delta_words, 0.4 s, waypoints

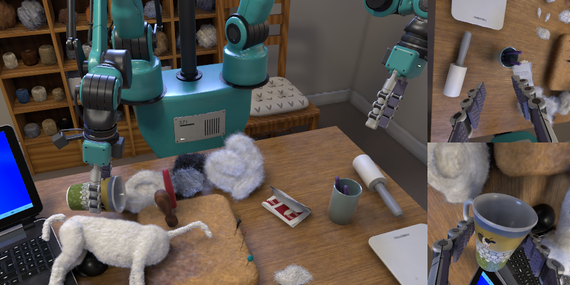R -254 599 633, -16 99 -4, -2 -5 -100, 74. L 379 464 737, -28 93 -23, -72 -36 -59, 46. Camera 704, 0 58 81, 100 0 0

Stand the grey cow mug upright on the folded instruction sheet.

R left 3 up 72 away 11 tipaway 0 close 10 L right 0
